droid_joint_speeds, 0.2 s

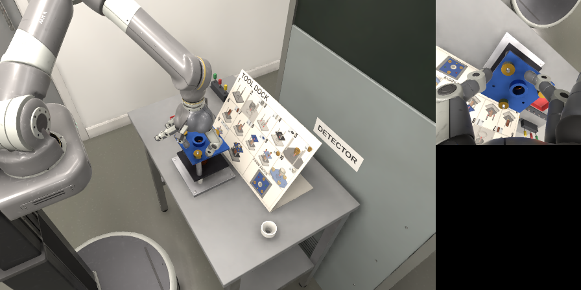R joints -58 64 -77 129 55 76 149, 469 -30 1023, 0 0 -100, -57 82 0, 57, tips 0 -41 175, 30 124 158, 0 39 178, -30 124 157. Torso joints 914. Base. Camera 211 -651 1792, 31 58 -75, 88 -48 -1

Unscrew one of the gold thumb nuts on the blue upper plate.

[0.00, 0.00, 0.00, 0.00, 0.00, 0.00, 0.00, 0.64, 0.000, 0.021, 0.000, 0.000, 0.000, 0.000, 0.000, -0.021, 0.000, 0.000, 0.000, 0.000, 0.000, 0.000, 0.000, 0.00]
